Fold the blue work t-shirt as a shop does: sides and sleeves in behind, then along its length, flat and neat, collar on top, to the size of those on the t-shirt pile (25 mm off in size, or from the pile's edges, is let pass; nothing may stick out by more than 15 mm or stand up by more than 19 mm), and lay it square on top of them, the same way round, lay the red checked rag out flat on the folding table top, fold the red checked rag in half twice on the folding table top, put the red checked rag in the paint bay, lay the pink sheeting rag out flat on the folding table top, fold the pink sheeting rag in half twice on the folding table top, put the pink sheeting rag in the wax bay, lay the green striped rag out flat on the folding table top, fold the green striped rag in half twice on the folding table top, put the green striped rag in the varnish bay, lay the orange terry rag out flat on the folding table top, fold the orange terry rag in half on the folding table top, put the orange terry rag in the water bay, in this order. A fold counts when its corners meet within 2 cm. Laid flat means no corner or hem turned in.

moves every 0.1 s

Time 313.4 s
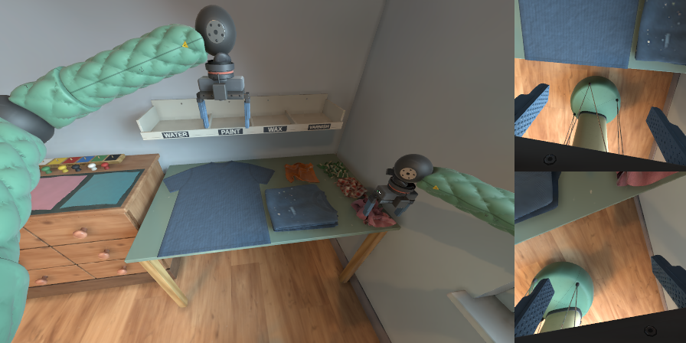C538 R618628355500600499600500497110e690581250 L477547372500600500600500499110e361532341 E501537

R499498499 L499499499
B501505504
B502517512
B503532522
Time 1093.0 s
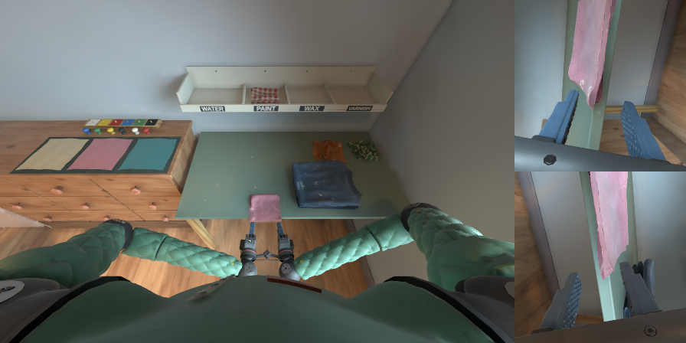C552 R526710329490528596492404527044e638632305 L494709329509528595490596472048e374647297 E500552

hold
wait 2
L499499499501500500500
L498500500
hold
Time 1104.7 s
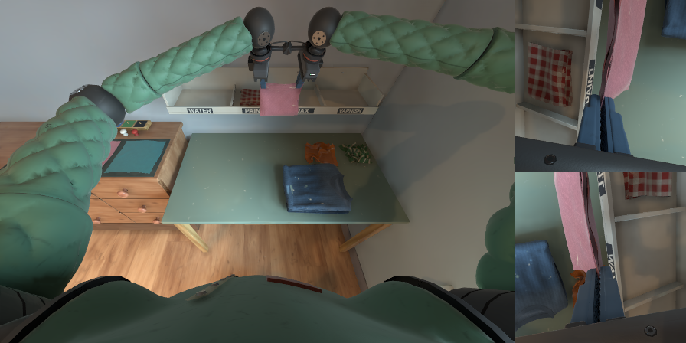C553 R540579423490591540492459591003e653532332 L506579424509591540491540409003e388562358 E500552

B516455500
R495496496500500499500 B514461500
B511469500
B507480499
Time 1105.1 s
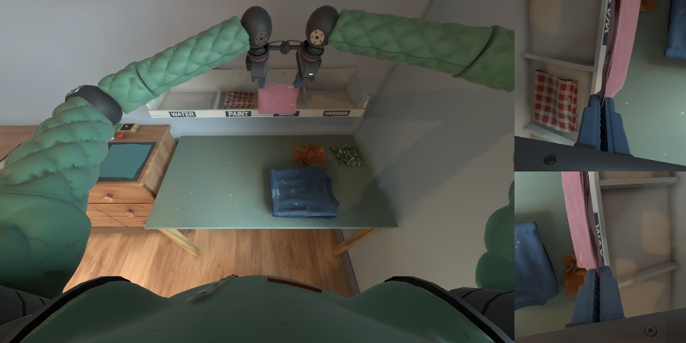C553 R537579422490591540492460591003e649532332 L504579422509591540491541409003e383562356 E500552

B503491499
hold
L498498498
hold
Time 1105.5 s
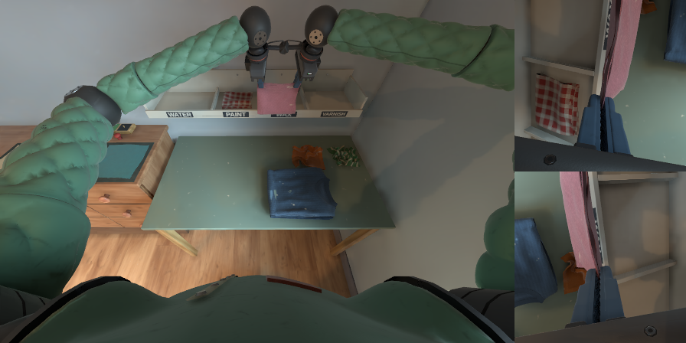C553 R537578422490591540492459591003e651532333 L504579423510591540491541409003e385562357 E500552

hold
hold
hold
hold
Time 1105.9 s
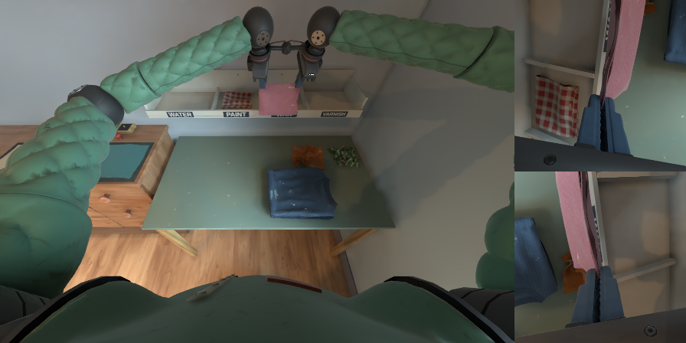C553 R539579423490591540492460591003e651532332 L506579423509591540491541409003e386562357 E500552

hold
hold
R498498498
hold
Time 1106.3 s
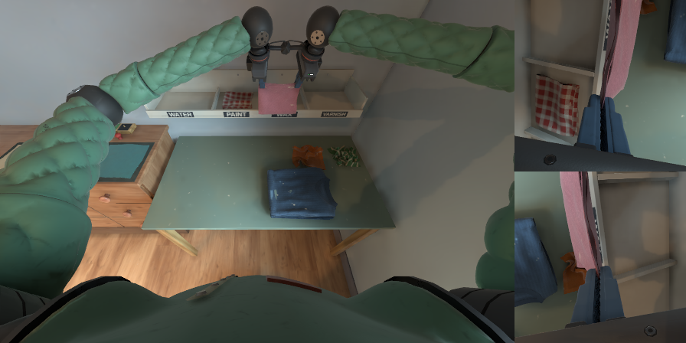C553 R538578422490591540492459591003e652532332 L505579423510591540491541409003e387562357 E500552

hold
hold
hold
hold
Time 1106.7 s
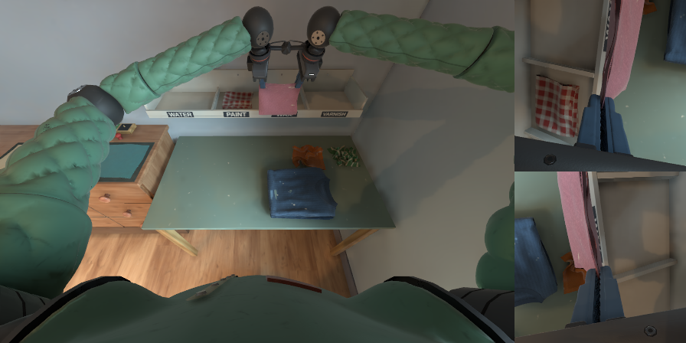C553 R539578422490591540492460591003e651532332 L505579423509591540491541409003e386562357 E500552

hold
hold
hold
hold
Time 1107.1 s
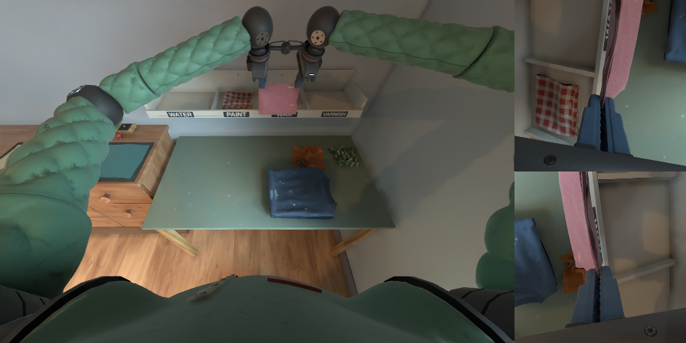C553 R539578422490591540492459591003e652532332 L505579423509591540491541409003e387562357 E500552

hold
hold
hold
hold
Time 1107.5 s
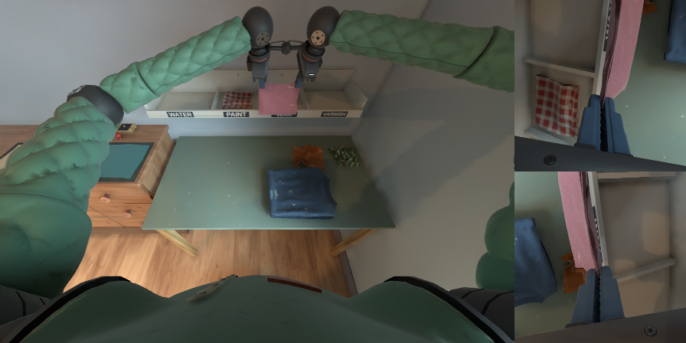C553 R539578422490591540492460591003e651532332 L505579423509591540491541409003e386562357 E500552

hold
hold
R501496503 L501496503
R503494508 L503494509
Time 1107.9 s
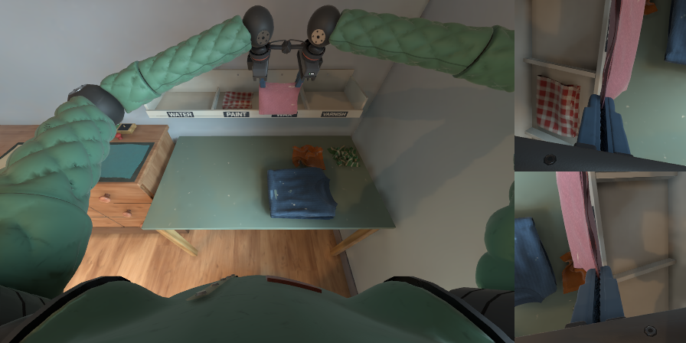C553 R539578424490591540492460591003e652532332 L506578424509591540491541409003e387562358 E500552

R505492515501500500500 L505491515501500500500
R506490520 L506490519
R506491522501500499500 L506491522502500499500
R506493522502500499500 L505493524
